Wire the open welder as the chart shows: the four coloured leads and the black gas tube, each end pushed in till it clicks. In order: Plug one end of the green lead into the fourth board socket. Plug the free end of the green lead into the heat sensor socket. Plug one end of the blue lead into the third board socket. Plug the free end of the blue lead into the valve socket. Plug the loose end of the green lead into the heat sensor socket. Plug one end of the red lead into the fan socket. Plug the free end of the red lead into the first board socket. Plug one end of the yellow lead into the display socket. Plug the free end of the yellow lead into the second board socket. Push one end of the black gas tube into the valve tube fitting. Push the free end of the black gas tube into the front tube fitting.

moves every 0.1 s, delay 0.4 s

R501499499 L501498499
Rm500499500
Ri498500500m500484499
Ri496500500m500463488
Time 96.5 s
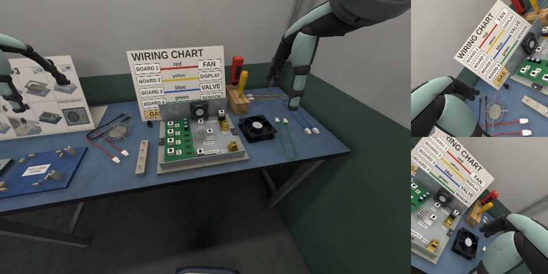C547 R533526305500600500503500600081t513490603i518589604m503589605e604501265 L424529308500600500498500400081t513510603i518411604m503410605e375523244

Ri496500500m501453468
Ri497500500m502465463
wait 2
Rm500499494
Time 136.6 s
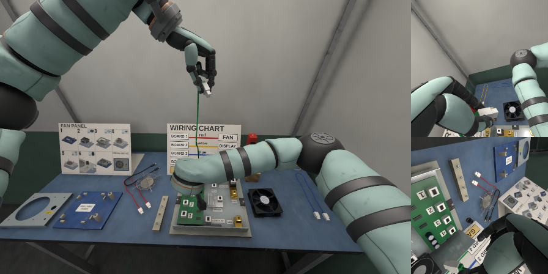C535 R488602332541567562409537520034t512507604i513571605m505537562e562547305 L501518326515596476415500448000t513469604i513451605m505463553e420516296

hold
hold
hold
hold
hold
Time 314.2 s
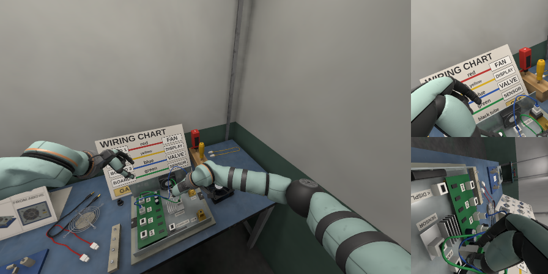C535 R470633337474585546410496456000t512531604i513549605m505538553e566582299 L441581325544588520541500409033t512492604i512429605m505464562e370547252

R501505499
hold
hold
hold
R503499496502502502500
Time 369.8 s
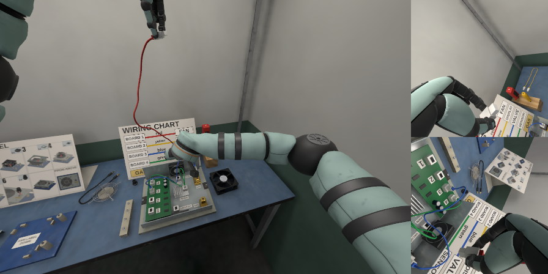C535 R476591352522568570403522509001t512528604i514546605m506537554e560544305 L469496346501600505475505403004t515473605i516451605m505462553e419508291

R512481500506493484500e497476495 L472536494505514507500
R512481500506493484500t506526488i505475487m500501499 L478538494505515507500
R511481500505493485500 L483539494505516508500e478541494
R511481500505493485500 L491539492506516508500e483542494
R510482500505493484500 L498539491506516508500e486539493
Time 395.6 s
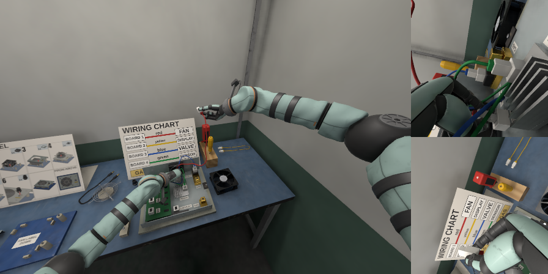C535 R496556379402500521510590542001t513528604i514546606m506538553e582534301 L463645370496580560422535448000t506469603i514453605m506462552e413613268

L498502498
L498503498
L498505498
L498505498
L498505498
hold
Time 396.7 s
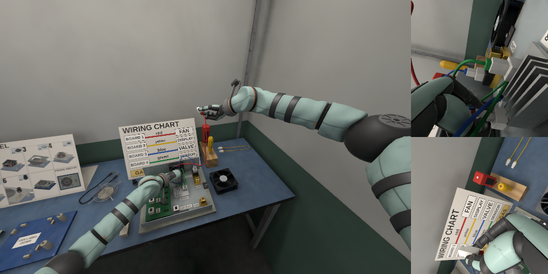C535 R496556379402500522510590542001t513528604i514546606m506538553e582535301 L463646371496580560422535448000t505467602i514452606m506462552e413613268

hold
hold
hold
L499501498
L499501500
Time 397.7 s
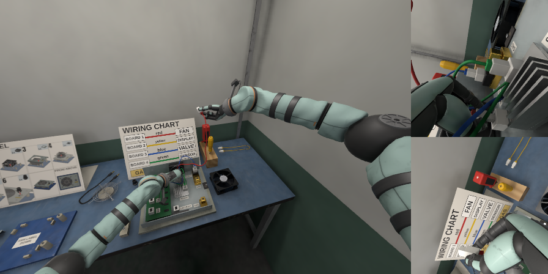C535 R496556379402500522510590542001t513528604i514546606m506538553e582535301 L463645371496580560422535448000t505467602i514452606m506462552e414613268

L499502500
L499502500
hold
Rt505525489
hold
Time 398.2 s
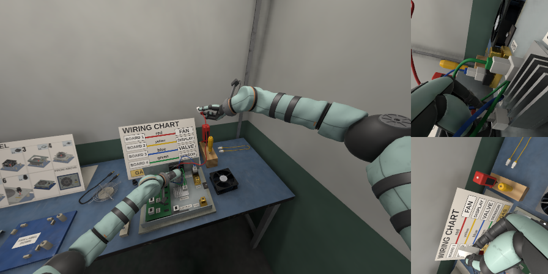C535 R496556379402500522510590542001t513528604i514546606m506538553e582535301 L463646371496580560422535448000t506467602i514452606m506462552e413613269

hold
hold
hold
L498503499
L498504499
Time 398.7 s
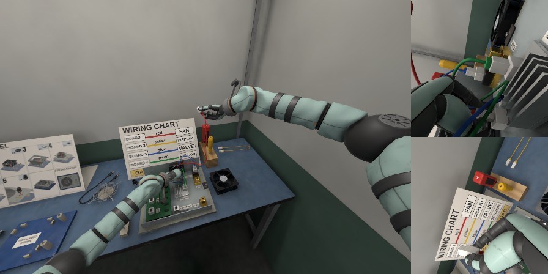C535 R496556379402500522510590542002t514528604i514546606m506538553e582535301 L463646371496580560422535448000t506467602i514452606m506462552e414613269

L498504499
L498505498
hold
hold
hold
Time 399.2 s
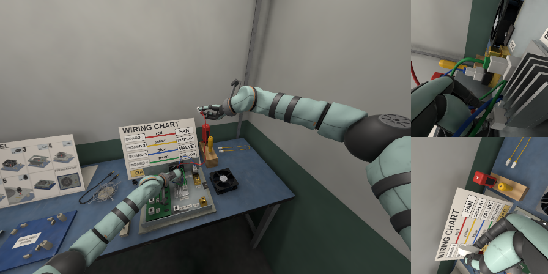C535 R496556379402500522510590542002t515528604i514546606m506538553e582535301 L463646371496580560422535448000t505467602i514452606m506462552e413613269

L498505499
L498507499
L498509499
L498509499
hold
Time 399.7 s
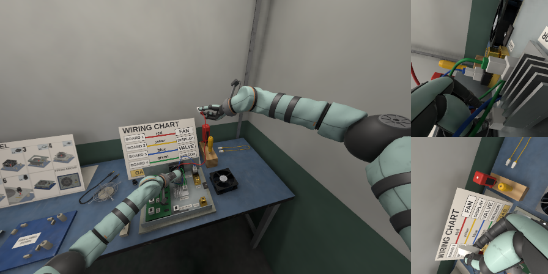C535 R496556380402500522510590542002t515528604i514546606m506538553e582535301 L463647371496580560422535448000t505467602i514452606m506462552e413613269

hold
Rt502525489 L497506500
hold
hold
L496506499
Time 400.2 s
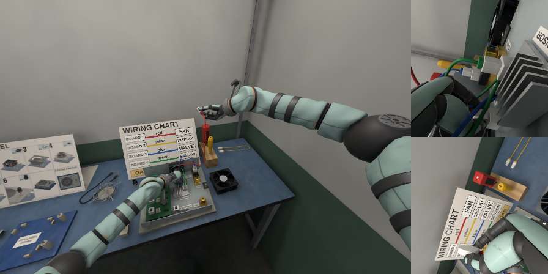C535 R496556380402500522510590542002t515528604i514546606m506538553e582535301 L463648371496580560422535448000t504466602i514452606m506462552e414614269

L495506499
L496503499
L497501499
L497498499
L497497500
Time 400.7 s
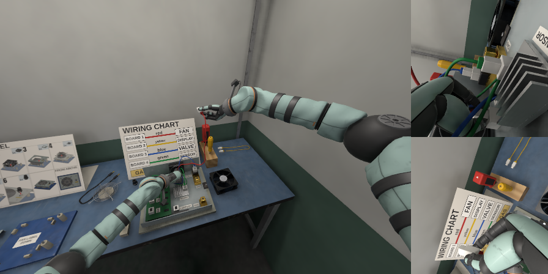C535 R496556380402500522510590542002t515528604i514546606m506538553e581535301 L463648371496580560422535448000t504465601i514451606m506462552e413613269

L498495500
L498494499
hold
hold
L499496499
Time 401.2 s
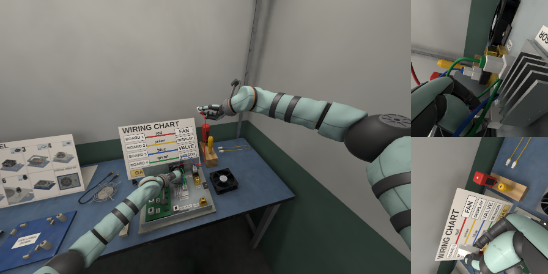C535 R496556379402500522510590542002t515528604i514546606m506538553e582534300 L463647370496580559422535447000t506467602i515451606m506462552e413613268

hold
hold
L499498499
Rt501525489 L499500499
L499502499
L498504499
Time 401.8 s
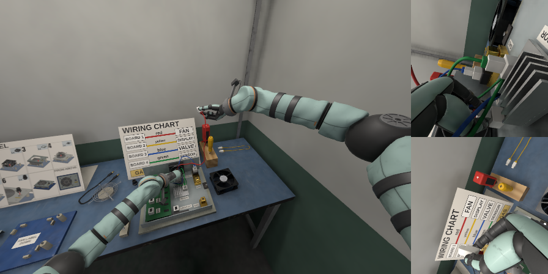C535 R496556379402500521510590542002t515528604i514546606m506538553e582534300 L463647370496580559422535447000t507467603i515451606m506462552e413613268

L498501499
L498498500i504528486
Lt509485494i503521490m500501502
L498498499t507497500i500508497m500502506
Lt507505502i499498499m500501508
Lt507506502i499497500m500500505
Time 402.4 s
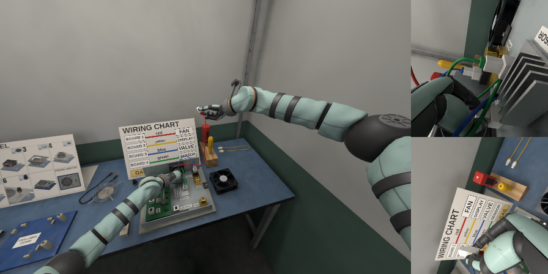C535 R496556379402500522510590542001t513528604i514546606m506538553e582535301 L463647371496580560422535448000t506467602i514451606m506462552e413613268

Lt507506501i499497499m500500502
L500499499t506506501m499500502
Lt505505501m499500502
Lt505507501i500497500m500500503
Lt504511500i500491500m500499503
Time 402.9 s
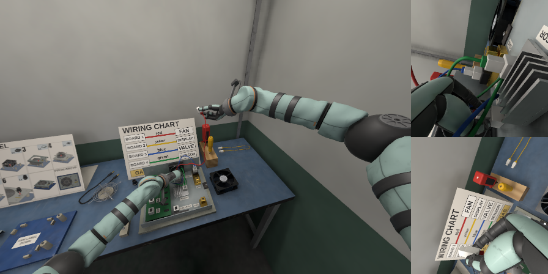C535 R496556379402500521510590542001t513528604i514546606m506538553e582534301 L463647371495580560422535448003t510471604i513447606m506464560e413613268

L500497498t502506500i500495500
L500495498t499506499i500494500
L501493498t497503499
L501490496t497501499
Rt505525489i505474485 L502487494t497500500m500500499
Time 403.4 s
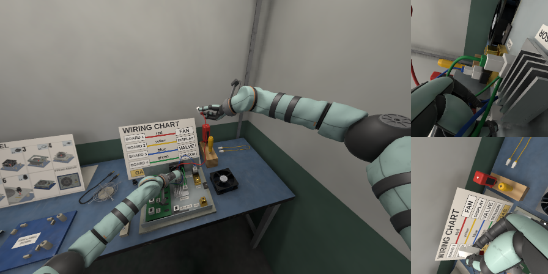C535 R496556379402501521510590542001t512528604i514546606m506538553e582534300 L463647370495580560422535447017t516482605i513441605m505463563e413613268

L502483494
L501480495t499496500i500503500
L501478494t500492499i500507499m500500497
L501475493t501490499i501509499m500500498
L501471493t501495499i501504499e499499500
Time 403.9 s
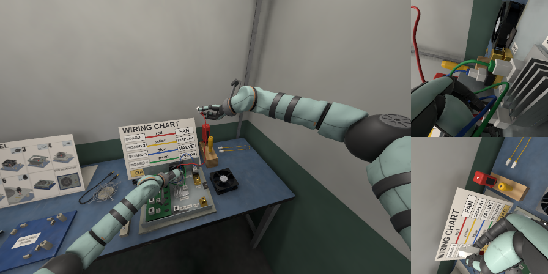C535 R496556379402501521510590542001t513528604i514546606m506538553e582534300 L463642369495580560422535447022t513485604i513438605m505463563e412614267

L501469493t500503501i500497501m500501501e499498501
L501473493t499508501i499492501m500500501e497496503
L501479494m500500501
L501487497m500500501
Lt500502500
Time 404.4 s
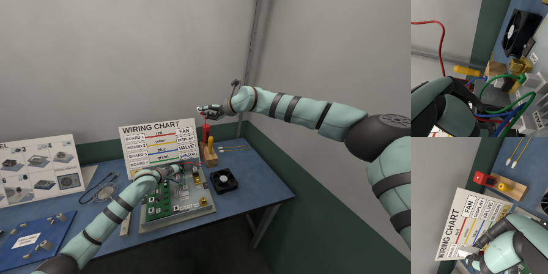C535 R496556379402501521510590542002t513528604i514546605m506538553e582535300 L464629366496580560422535447010t513477603i514445604m505463561e410613266

Li500499500
hold
hold
hold
L493492496t501501500i500499500
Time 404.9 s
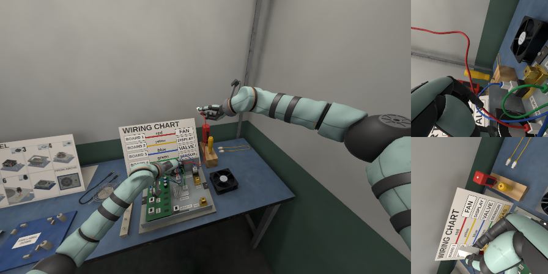C535 R496556379402501521510590542002t513528604i514546605m506538553e582535300 L464622364495580560422535447022t512484604i513437605m505463562e409612267

L484484494t501503500i500497500
L476478493t500503500
L471473492t500503500
L470472491t500503500i500497500
L469473491
L469473492t500503500i500496500
R500499498 L470473492i500498500e478481493
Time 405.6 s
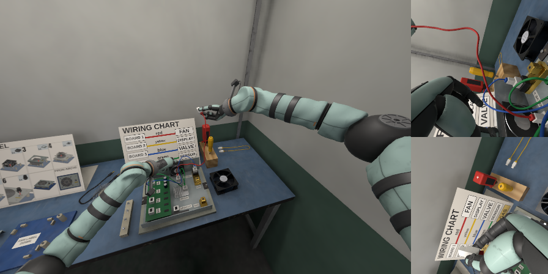C535 R496556379402501521510590542002t513528604i514546605m506538553e582535300 L456615362495580560422535448025t513487604i513435605m505463562e400607265

R495504496496501503500 L475477492t500503500i500497500
R490509495493502506500 L482482493
R485514494490504508500 L491489496
R482518492487505510500
R482520492486505512500
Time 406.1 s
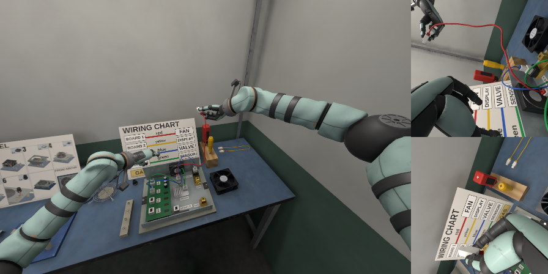C535 R496556379402500522509591541002t513528604i514546605m506538553e582535301 L439601357495580560422535448031t513490604i513431605m505463562e387596260

R482520492486505512500
R482519491486505511500
R483518490486505510500
R483517490486505510500
R483518491486505510500
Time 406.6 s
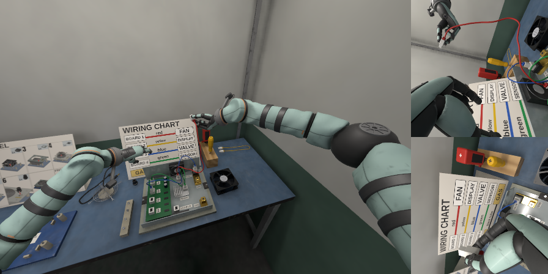C535 R486566376406489531494598519002t513528604i514546605m506538553e578543303 L435598356495580560422535447033t513492604i513429605m505463562e385594259

R483518491486506510500 L501498499
R485519490485506509500
R486519489485506509500
R486518488485506509500
R487517488485506508500
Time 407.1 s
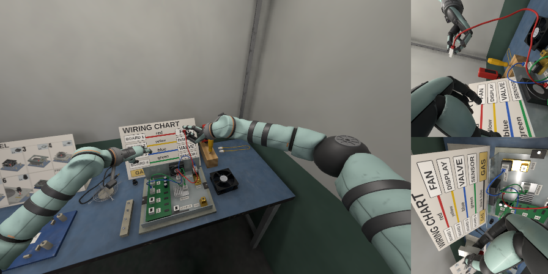C535 R476577372412481544476597493002t514528604i514546605m506538553e573551304 L435597356495580560422535447033t513492604i513429605m505463562e385594259

R487518488485506508500
R487517487485506508500
R487517486485506508500
R488517486485506508500
R489517485484507507500
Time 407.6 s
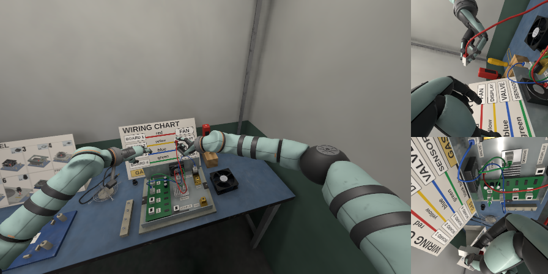C535 R468588368422483560458586470002t514528604i514546605m506538553e568558305 L435597356495580560422535447033t513492604i513429605m505463562e385594259

R489515484484507507500
R490514483485506507500
R491514481485506506500
R491513479484507506500
R491511477484507506500
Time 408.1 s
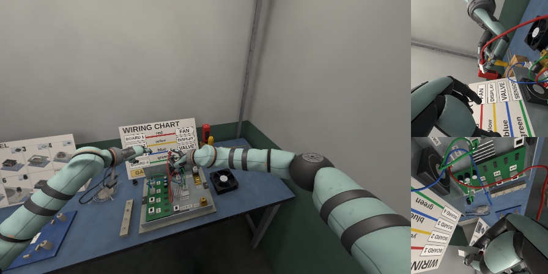C535 R461599361432492573442566453002t514528604i514546605m506538553e564562305 L435597356495580560422535447033t513492604i513429605m505463562e385594259

R492510477484507506500
R492509476484507506500
R492509476484507505500
R492511477484507505500
R491513478484507505500
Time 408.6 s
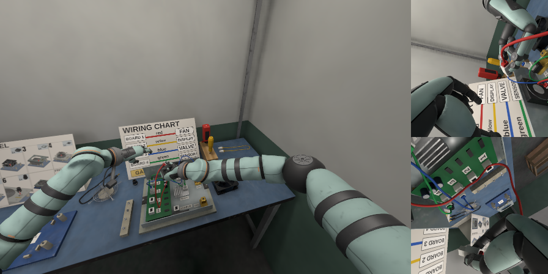C535 R456608350443508581428542445002t514528604i514546605m506538553e560563304 L435597356496580560422535447033t513492604i513429605m505463562e385594259

R492514480484507505500
R492515481484507504500
R491515481484507504500
R490514481484507504500
R491513482484508504500t501525489i505475486
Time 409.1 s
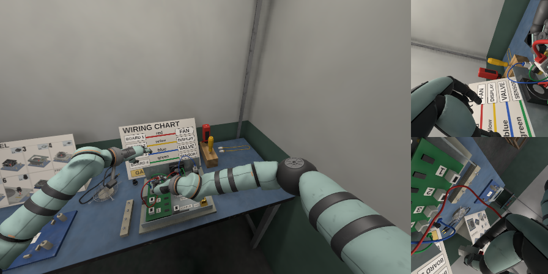C535 R451616338452529583417517446002t514528604i514546605m506538553e556567304 L435597356495580560422535447033t513492604i513429605m505463562e385594259

R491513482484508504500
R491514484485507503500
R492515487488506503500
R495518492492503502500
R498520497496502501500
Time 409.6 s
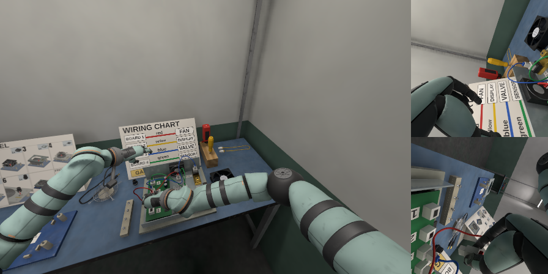C535 R446625328461551577410495457002t514528604i514546605m506538553e551575301 L435597356495580560422535447033t513492604i513429605m505463562e385594260

R500517498
R501511498
R501505499
hold
hold
